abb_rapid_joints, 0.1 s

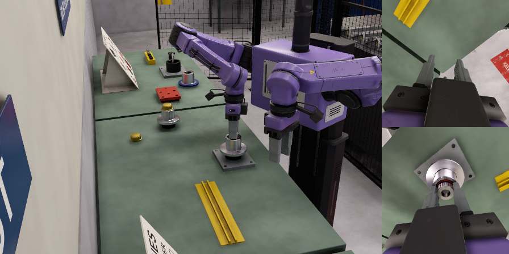R joints 117 28 74 124 82 89 112, 343 -30 111, 0 0 -100, 75 66 0, 32. L joints 148 54 42 106 -27 -104 -10, 469 290 212, 0 0 -100, -98 -18 0, 42. Torso joints 716. Base. Camera 1215 911 766, -53 -73 -44, -80 60 -4
T_ROB_R: MoveAbsJ [116.9,27.9,74.1,123.6,82.1,89.5,112.3], vmax, fine, tool0;
T_ROB_R: g_MoveTo 31.7;
T_ROB_L: MoveAbsJ [148.3,54.4,42.3,105.9,-27.3,-104.4,-9.8], vmax, fine, tool0;
T_ROB_L: g_MoveTo 41.7;
Set_torso [715.8];
Set_base [0.0,0.0,0.0];

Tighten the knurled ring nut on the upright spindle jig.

T_ROB_R: MoveAbsJ [115.7,28.0,74.8,123.3,80.9,90.6,141.0], vmax, fine, tool0;
T_ROB_R: g_MoveTo 0.3;
T_ROB_L: MoveAbsJ [148.2,54.3,42.3,105.8,-27.3,-104.3,-9.9], vmax, fine, tool0;
